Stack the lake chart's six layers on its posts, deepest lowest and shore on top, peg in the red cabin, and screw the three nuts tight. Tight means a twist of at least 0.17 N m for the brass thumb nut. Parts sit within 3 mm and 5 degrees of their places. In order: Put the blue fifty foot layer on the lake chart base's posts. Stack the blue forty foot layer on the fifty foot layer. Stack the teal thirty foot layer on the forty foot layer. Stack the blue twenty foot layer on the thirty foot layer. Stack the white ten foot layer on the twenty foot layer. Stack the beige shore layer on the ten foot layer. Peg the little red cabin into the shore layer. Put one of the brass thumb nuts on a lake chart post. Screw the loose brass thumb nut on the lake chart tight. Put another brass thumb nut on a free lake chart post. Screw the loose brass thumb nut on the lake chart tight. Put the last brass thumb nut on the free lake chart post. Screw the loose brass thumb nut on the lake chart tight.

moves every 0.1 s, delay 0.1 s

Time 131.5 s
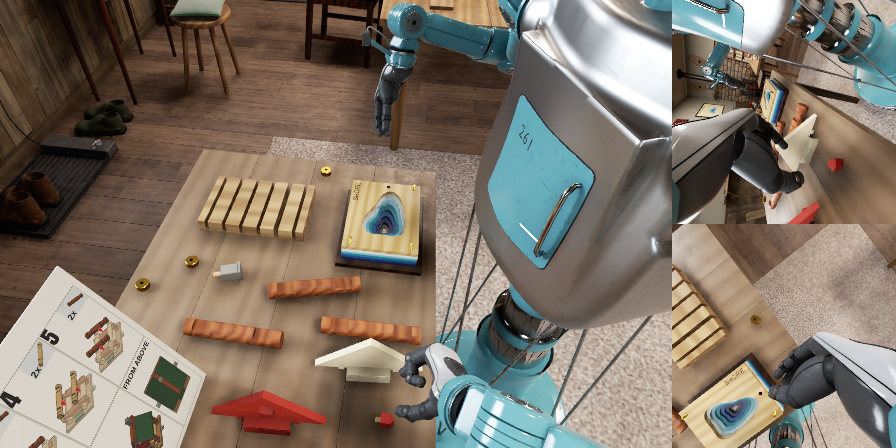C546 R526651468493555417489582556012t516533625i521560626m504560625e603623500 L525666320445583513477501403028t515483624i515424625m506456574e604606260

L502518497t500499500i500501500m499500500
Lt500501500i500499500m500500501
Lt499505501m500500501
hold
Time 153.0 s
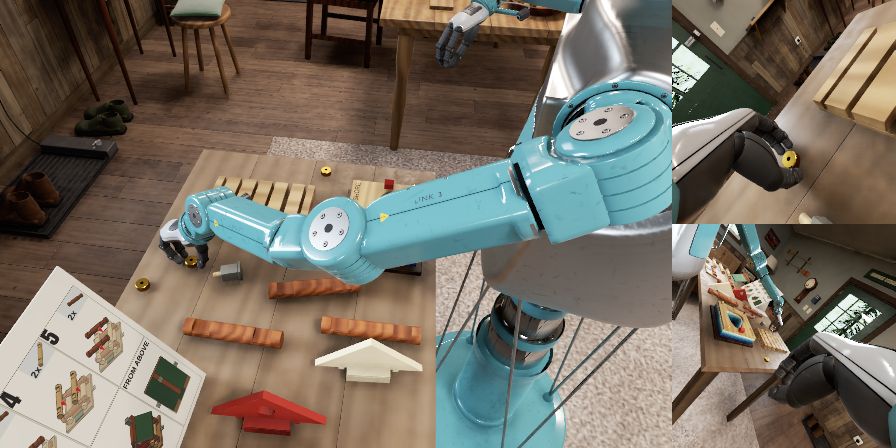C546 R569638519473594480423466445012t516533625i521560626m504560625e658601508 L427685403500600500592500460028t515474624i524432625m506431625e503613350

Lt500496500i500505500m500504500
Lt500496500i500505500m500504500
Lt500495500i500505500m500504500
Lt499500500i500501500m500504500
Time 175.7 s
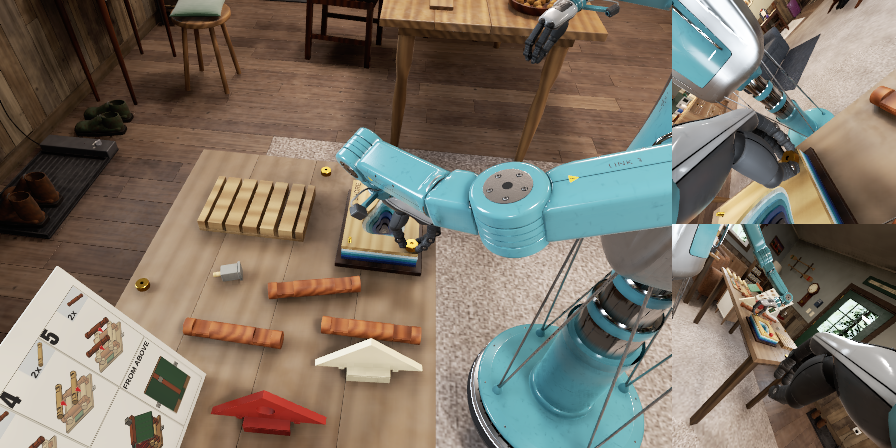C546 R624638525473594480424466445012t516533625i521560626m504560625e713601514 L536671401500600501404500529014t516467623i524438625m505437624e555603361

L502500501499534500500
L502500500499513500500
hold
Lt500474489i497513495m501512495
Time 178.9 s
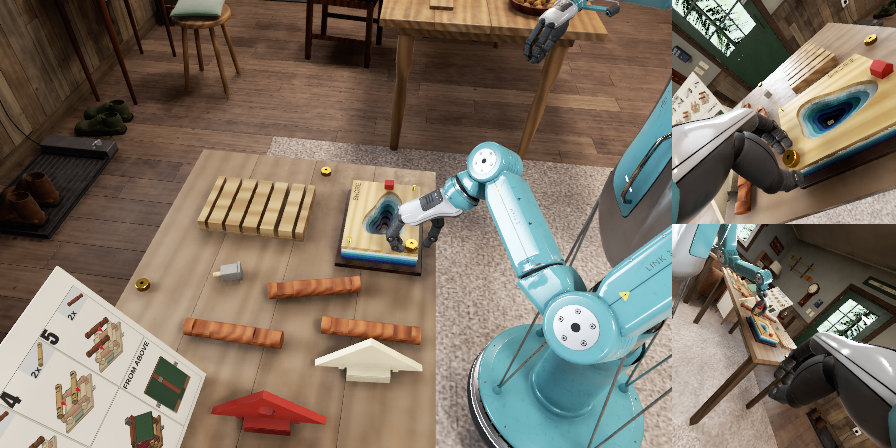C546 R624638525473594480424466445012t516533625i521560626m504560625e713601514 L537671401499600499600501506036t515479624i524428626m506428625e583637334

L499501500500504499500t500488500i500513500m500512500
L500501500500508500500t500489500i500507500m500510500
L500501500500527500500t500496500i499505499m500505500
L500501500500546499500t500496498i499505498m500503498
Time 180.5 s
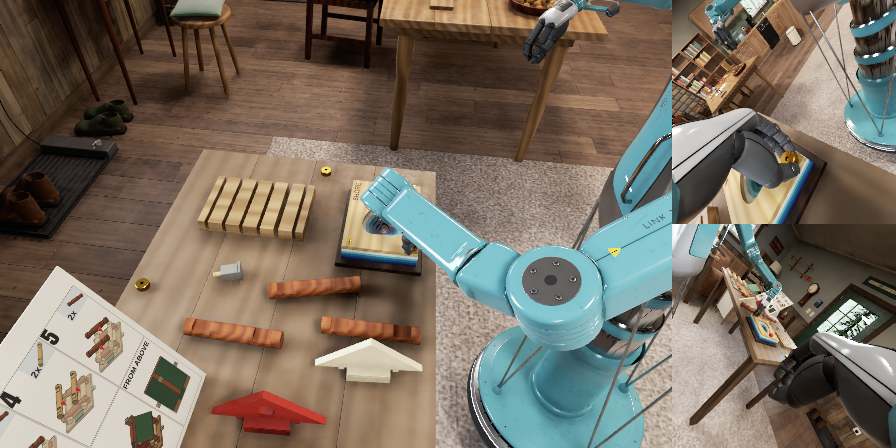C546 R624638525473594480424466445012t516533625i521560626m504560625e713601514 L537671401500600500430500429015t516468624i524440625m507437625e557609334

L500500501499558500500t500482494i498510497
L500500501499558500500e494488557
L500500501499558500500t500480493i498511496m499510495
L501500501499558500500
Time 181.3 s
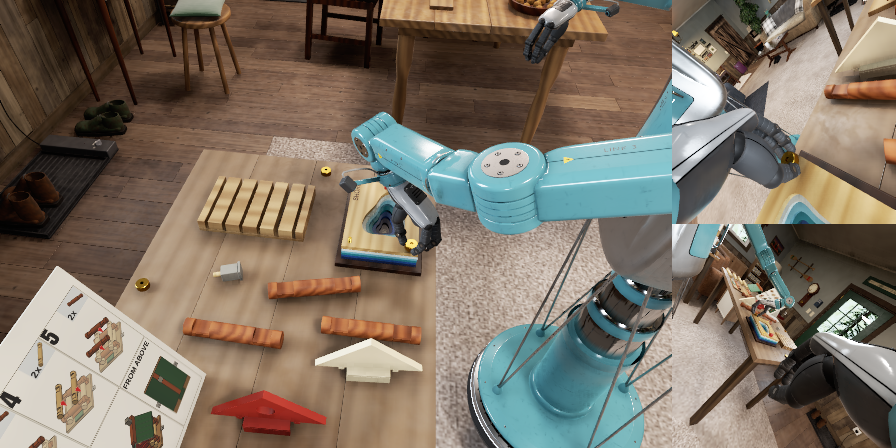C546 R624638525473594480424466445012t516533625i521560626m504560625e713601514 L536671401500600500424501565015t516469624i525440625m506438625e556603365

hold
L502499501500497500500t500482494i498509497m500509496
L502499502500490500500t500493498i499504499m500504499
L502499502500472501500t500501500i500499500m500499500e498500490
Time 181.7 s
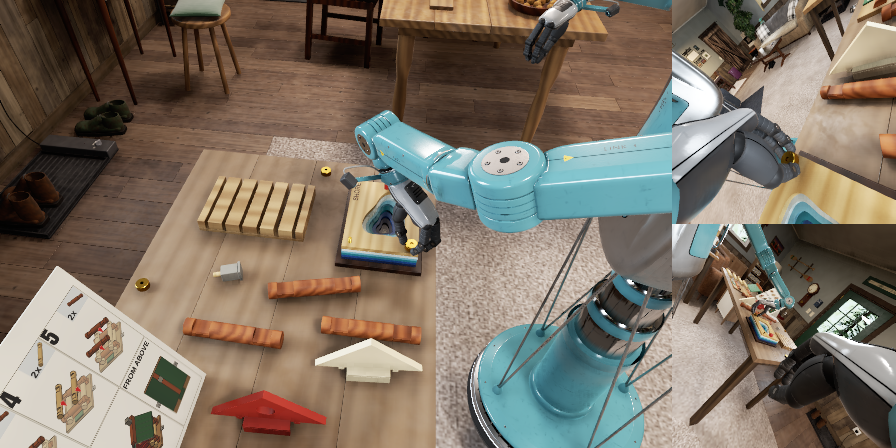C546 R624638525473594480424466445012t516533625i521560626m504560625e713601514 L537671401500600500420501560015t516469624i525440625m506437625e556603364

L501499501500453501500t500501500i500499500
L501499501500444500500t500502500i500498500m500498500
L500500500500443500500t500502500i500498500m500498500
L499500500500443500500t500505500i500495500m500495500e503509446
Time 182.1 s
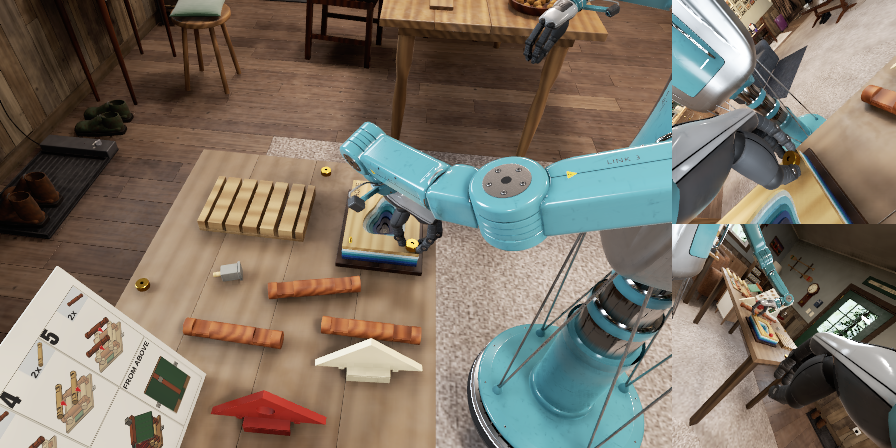C546 R624638525473594480424466445012t516533625i521560626m504560625e713601514 L537671402500600499400500499020t515472624i525437626m506436625e555606351

L500500499500442500500t500509500i500489499m500492500
L500500499501442501500t500507500i499490499
L500501498501443501500t500504500i499494500
L500500499501447500500e516499452
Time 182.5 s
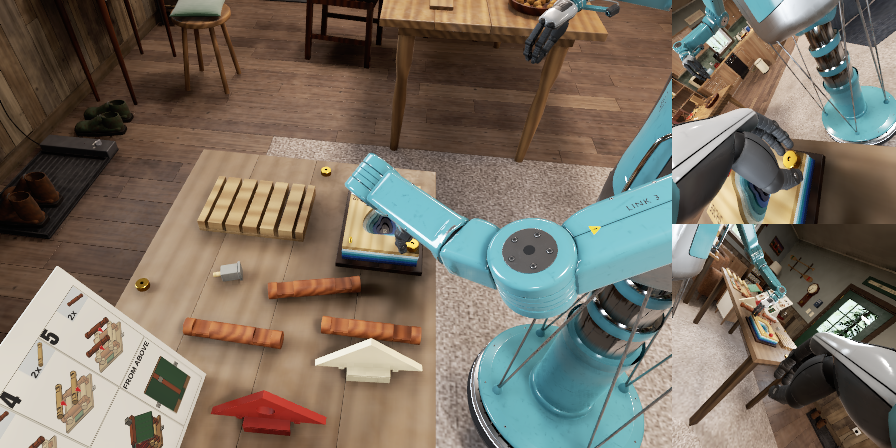C546 R624638525473594480424466445012t516533625i521560626m504560625e713601514 L537671401499600499436499423036t515479624i525427625m506428625e559609326

L501500500501450500500
L501501500501453501500e516500469
L502501500501454501500e521515478
L502500501501454501500e529533489
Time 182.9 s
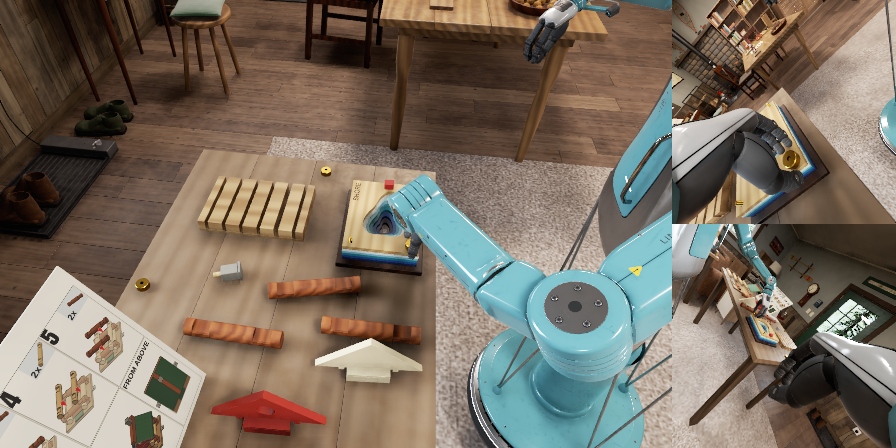C546 R624638525473594480424466445012t516533625i521560626m504560625e713601514 L537671401500600499505499400037t515480624i524427625m506427625e566611313

L501501501500450501500e533542500
L499501500500446501500
L499500500500444501500
L499500500500443501500
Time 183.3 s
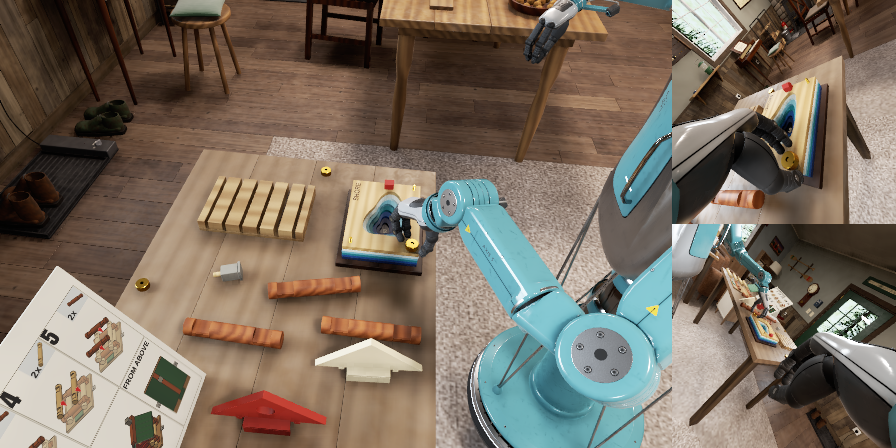C546 R624638525473594480424466445012t516533625i521560626m504560625e713601514 L537671401501600500572499431037t515480624i524427626m506427625e578627317

L500500500499442502500
L500500500499445501500
L501500500499465501500
hold
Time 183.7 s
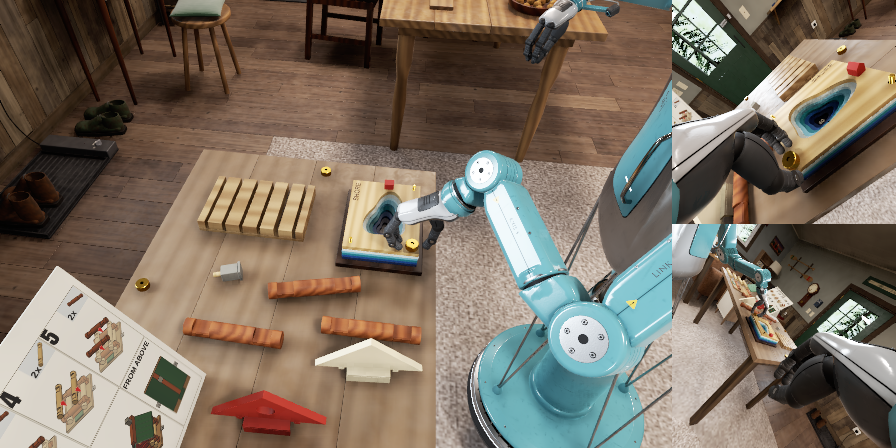C546 R624638525473594480424466445012t516533625i521560626m504560625e713601514 L537671402501600501600499503037t515480624i524427625m506427625e584638334

L501500500498498500500
hold
hold
L500501500500502500500t500498500i500503500m500503500
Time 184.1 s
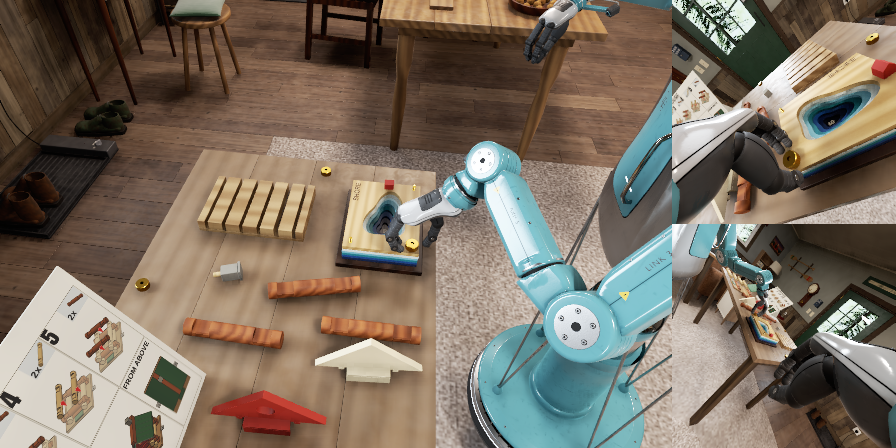C546 R624638525473594480424466445012t516533625i521560626m504560625e713601514 L537671401500600499600500508037t515480624i524427626m506427625e584638335

L499501500500504500500t500492500i500509500m500508500
L499501500500505500500t500489500i500513500m500512500
L499500500500508500500t500489500i500509500m500510500
L500500500500527500500t500492501i500506500m500505500
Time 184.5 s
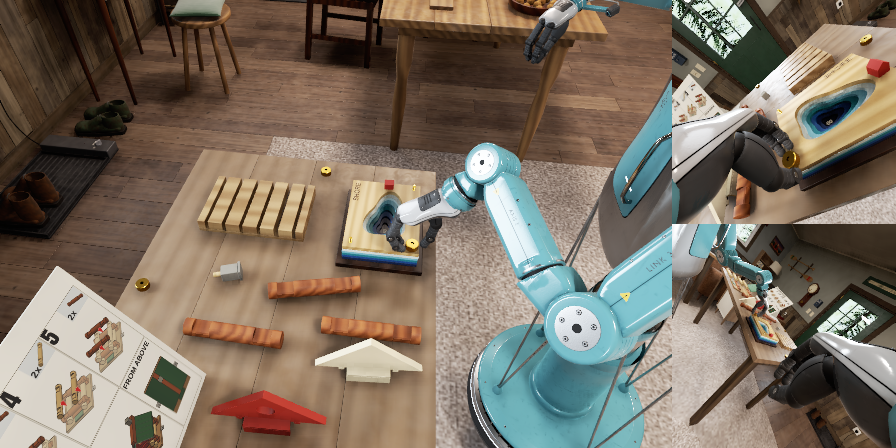C546 R624638525473594480424466445012t516533625i521560626m504560625e713601514 L537671401500600499600500502021t515472624i524436626m506436625e584638333

L500500500500547500500t500495499i499504499m500502499e487477455
L500501499500556500500t502481493i498510496m500508495
L500501499501557499500t503471487i497515494m499513493
L500500500501555499500t502476490i498513495m500511495
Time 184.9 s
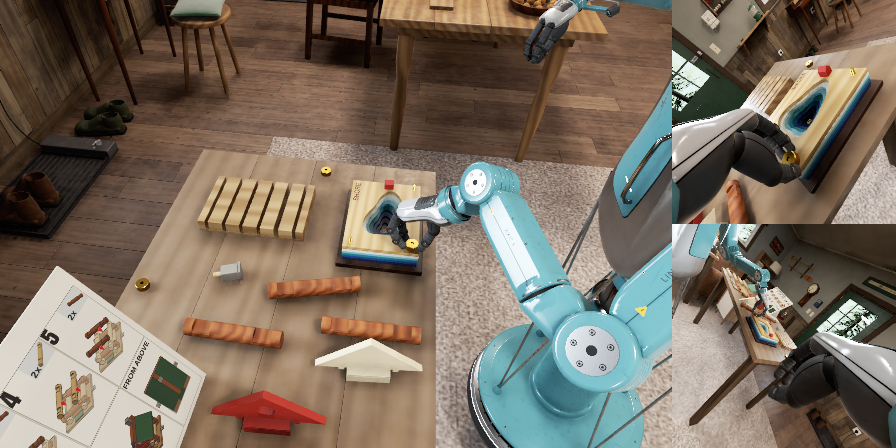C546 R624638525473594480424466445012t516533625i521560626m504560625e713601514 L537671401499600499579500439016t516469624i524439625m506439625e577626315

L500499500501553499500t502473489i497516494m500514494e471458485
L500499500501549499500e466454496
L499499499500545499500e471464507
L499500499500543500500t502474490i497514495m499513494
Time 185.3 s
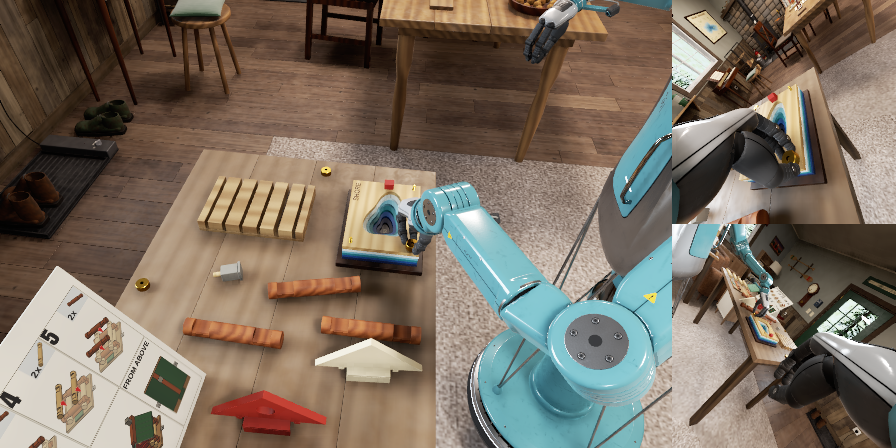C546 R624638525473594480424466445012t516533625i521560626m504560625e713601514 L537671401500600500515500401015t516469624i525439625m506439625e565609313

L499500499500546500500t501476491m499513495
L499500499499551500500t500478492i497513495m499512495
L499500500499555500500t500480493i497513496m500511496
L499500500499557500500t500481493
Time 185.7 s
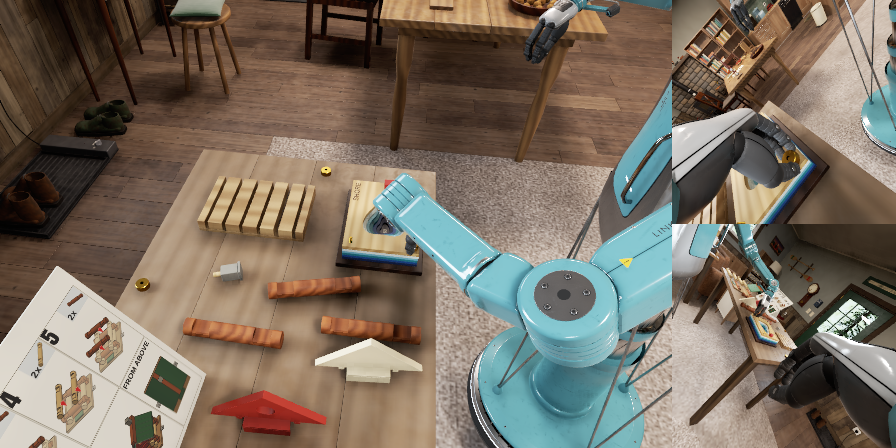C546 R624638525473594480424466445012t516533625i521560626m504560625e713601514 L537671401499600500446500416015t516468624i525439625m506439625e559609328

L499500500499557500500i497512496m500510496e485491558
L499500500498558500500t500483494
L499500500498558500500t499484495m500510496e493486558
L499500499498558500500
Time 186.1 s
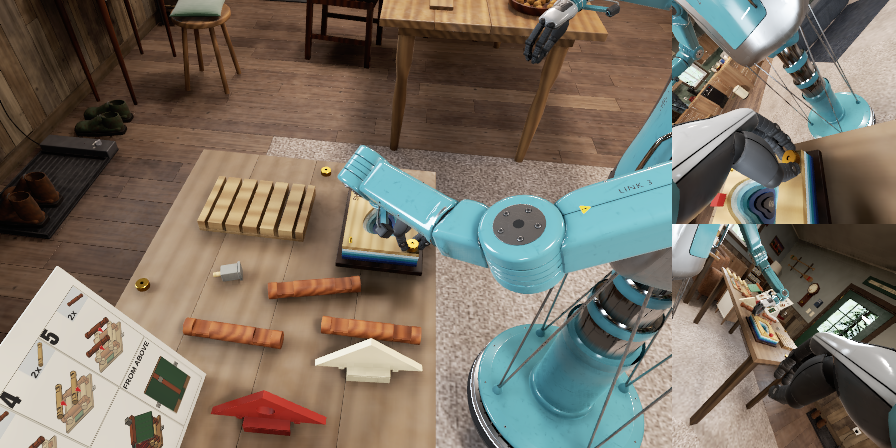C546 R624638525473594480424466445012t516533625i521560626m504560625e713601514 L537671402500600501401500485015t516469624i525438626m506439625e554605352

L499500499499558501500i497512496m500509496
L499500500499555501500
L499500500498536501500
L499500500498514501500
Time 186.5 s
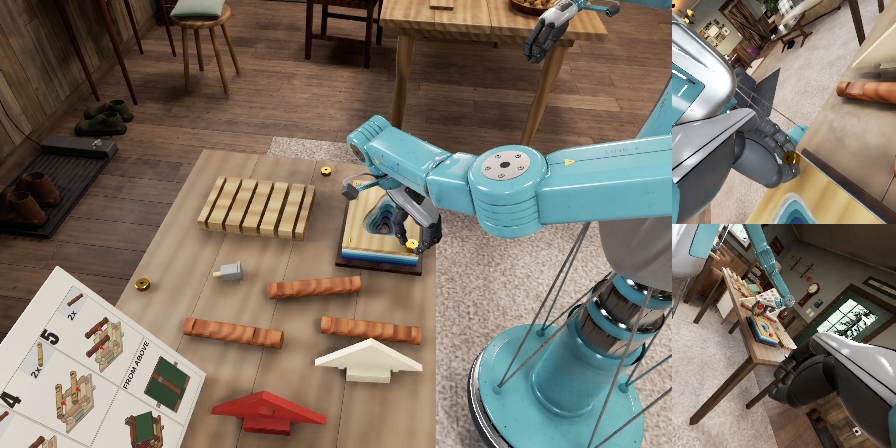C546 R624638525473594480424466445012t516533625i521560626m504560625e713601514 L537671401501600501422500563015t515469624i524439626m506439625e555602364

L499500500499503501500t501482494m500510496
hold
Lt501486496i498509497m500508497
L499500500499497501500t500495499i499504499m500503499
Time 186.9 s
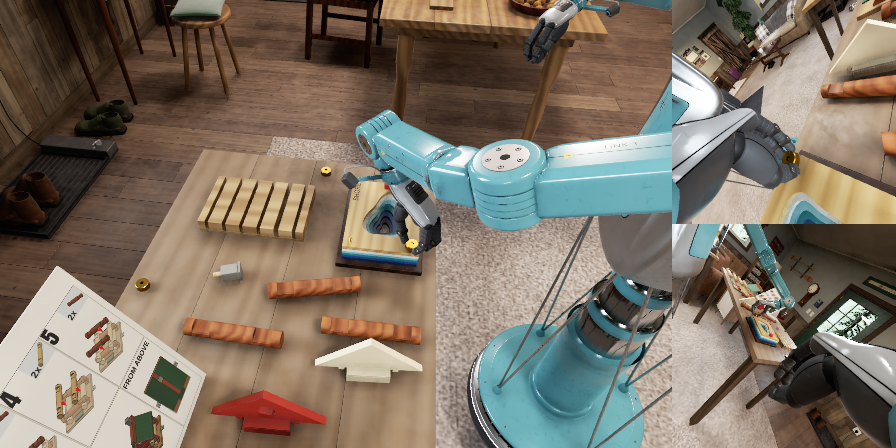C546 R624638525473594480424466445012t516533625i521560626m504560625e713601514 L537671401501600500424500565015t515469624i524439626m506439625e555602365

L499499500499492501500t500501500i500499500m500499500
L499500500500474501500t500501500m500499500e498500492
L499500500500454501500t501502500i500498500m500499500
L500500500500445501500t501502500i500498500m500499500
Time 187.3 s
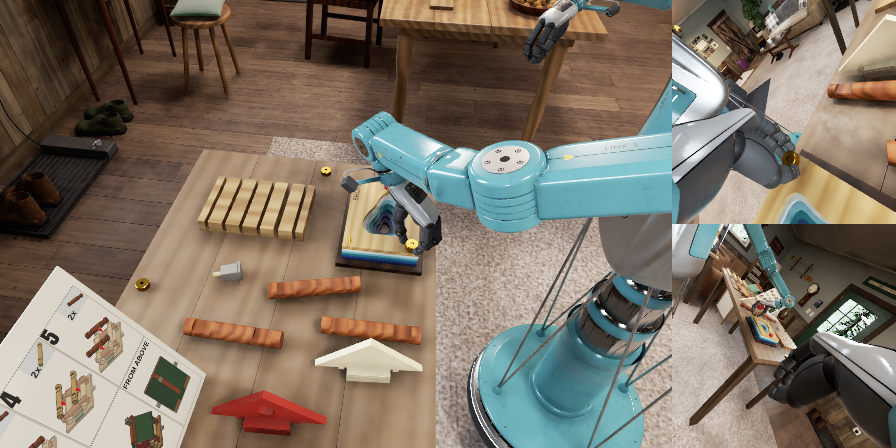C546 R624638525473594480424466445012t516533625i521560626m504560625e713601514 L536671401499600500410499543019t514471624i525436626m506436626e554602360

L500501500500442500500t500505500i499495499m500496499
L500501500500442500500t500509500i500489499m500490499e502509447
L500500499500442500500t500507500i499489499m500490498
L501500499501442500500i499493500m500494500
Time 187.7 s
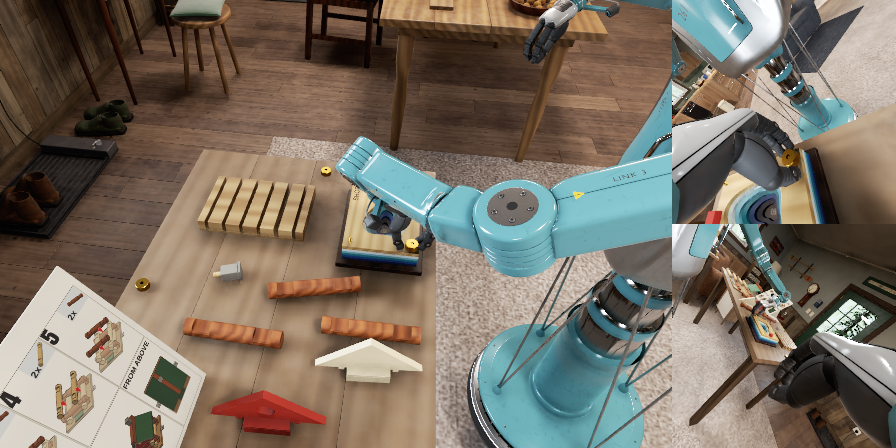C546 R624638525473594480424466445012t516533625i521560626m504560625e713601514 L536671402498600499408498460033t515477624i524429625m506429625e555606339

L501500499501442500500i499500500m500499500
L501500499501445500500i500502500e516499450
L501500500502449500500m500502500
L502500500502452500500e516501468
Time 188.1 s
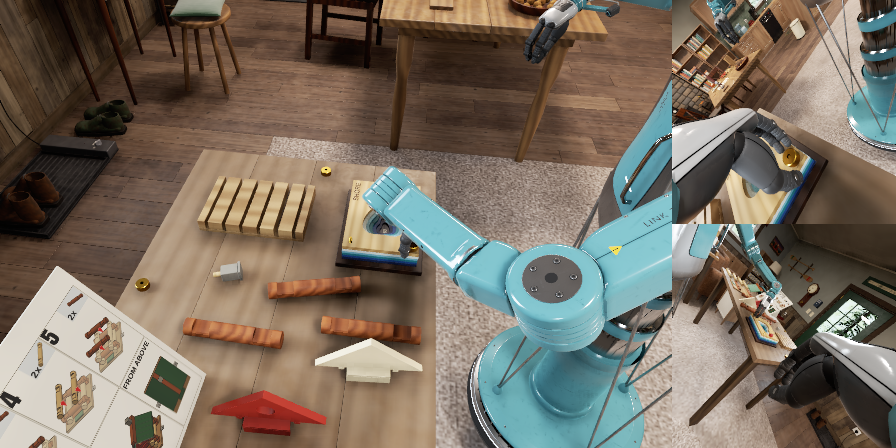C546 R624638525473594480424466445012t516533625i521560626m504560625e713601514 L536671401499600498476498403038t515479624i524426625m506426625e561606318

L503500501501453500500i500501500e522516477
L502500502501453500500e529533487
L501500501501450501500e535545498
L500500500501447501500e533545509
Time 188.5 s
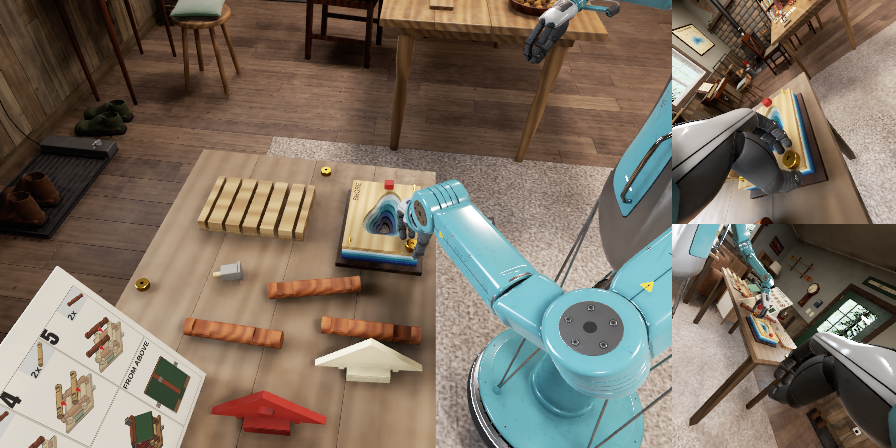C546 R624638525473594480424466445012t516533625i521560626m504560625e713601514 L537671401500600499536499407037t515480624i524427625m506427625e572618312

L499500499501444501500
L498500499500442501500
L499500500499441501500
L500500500499444501500
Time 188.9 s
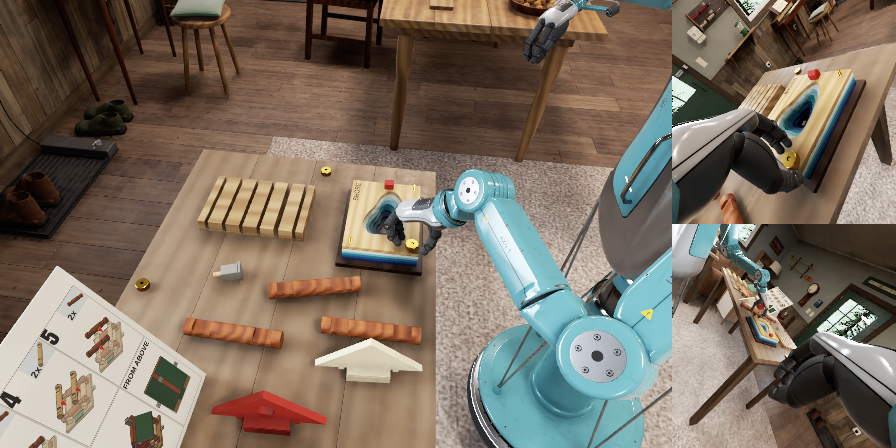C546 R624638525473594480424466445012t516533625i521560626m504560625e713601514 L536671401500600500593500464037t515480624i524427625m506427625e582634325

L501499500499463502500
L501500500499485501500
hold
hold
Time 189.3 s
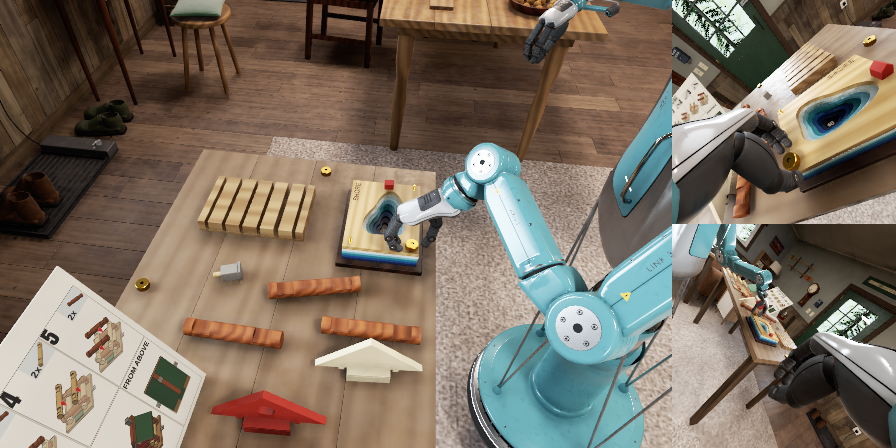C546 R624638525473594480424466445012t516533625i521560626m504560625e713601514 L536671401499600500600501508037t515480624i524427625m506427625e585639335

L502500500499502500500t500498500i500501500m500502500
L502500500500504500500t500493500i500507500m500507500
L501500500500505499500t500489500i500511500m500512500
L500500500500508499500t500489500i500511500m500511500
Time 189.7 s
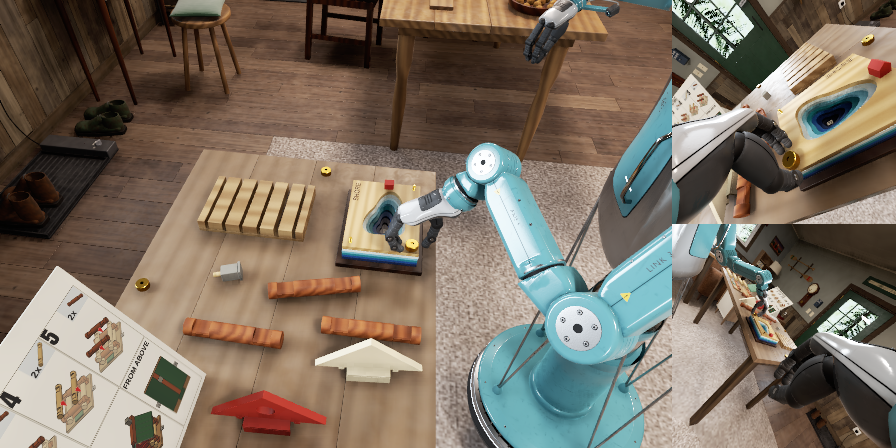C546 R624638525473594480424466445012t516533625i521560626m504560625e713601514 L537671401500600500600500504030t515476624i524431625m506431625e585638334

L500500500500526500500t501497500i500501500m500501500e492488473
L500501500500546500500t502486496i499505498m500505497
L500500499500556499500t503472488i498511495m500512493
L500500499500557499500t503465483i498517493m499517491
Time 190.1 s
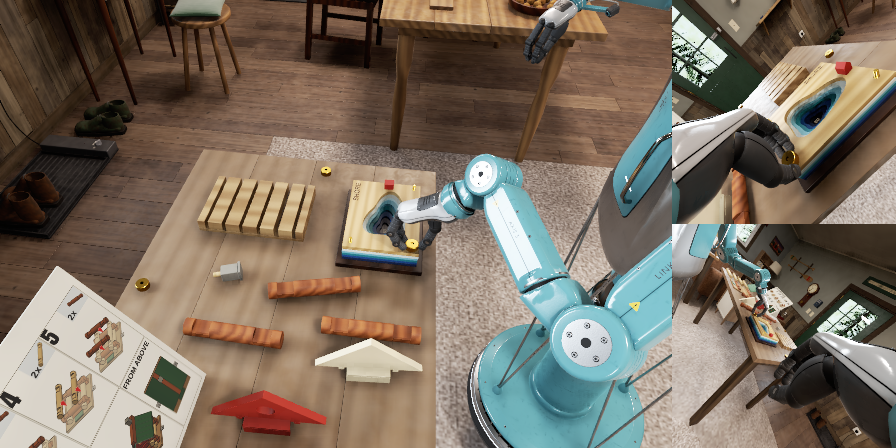C546 R624638525473594480424466445012t516533625i521560626m504560625e713601514 L537671401500600499590500457017t517469624i524437625m506437625e580630319

L499499499501555500500t502467484m499516492
L499499500501553499500t502467484i497517494m499518492e472460485
L499499500501551499500e466456496
L498499500501547499500t501468485e470465507
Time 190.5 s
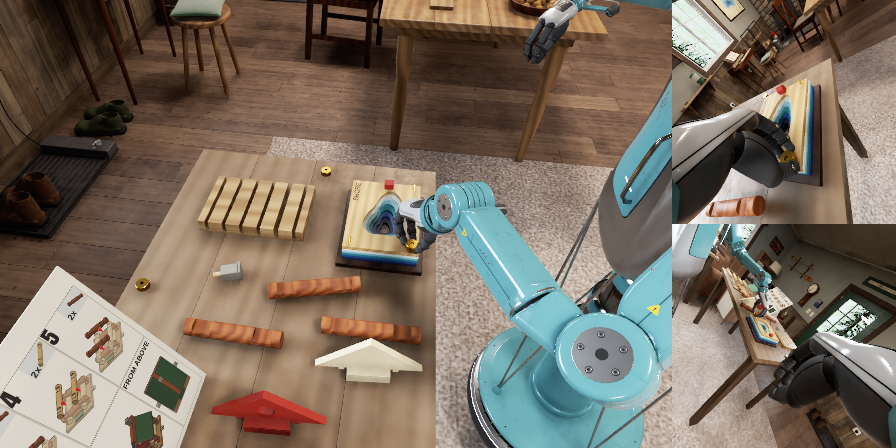C546 R624638525473594480424466445012t516533625i521560626m504560625e713601514 L538672401500600499531499405013t517466623i524439624m505437624e568613312

L497499499500546500500t500469486i498514495
L497499500500549500500t499471487m500517493
L497499501500552499500t499473488i498513495m500516493
L498500501500555499500t498474489i497512496m500515493
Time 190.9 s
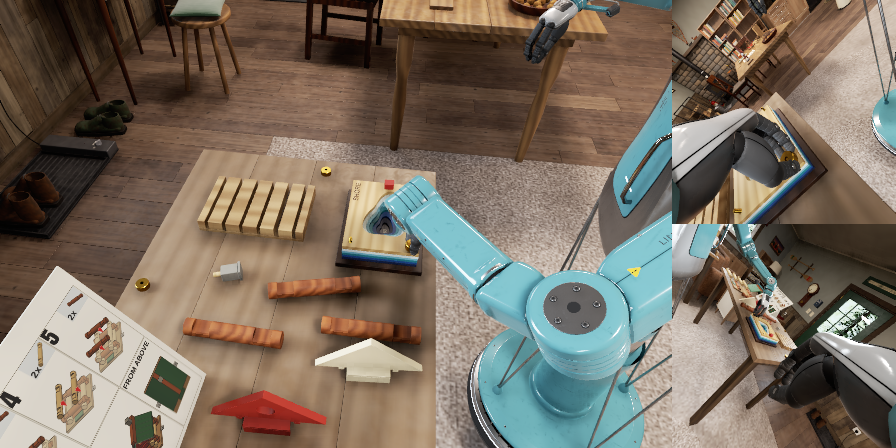C546 R624638525473594480424466445012t516533625i521560626m504560625e713601514 L537671401500600499461499408013t518466623i525439624m505437625e560610323

L498500502500557500500t497476490i497511496
L499500502500558500500t497477491m500514494
L499500502499558500500i498511496e490487560
L500499503499558500500t496477491
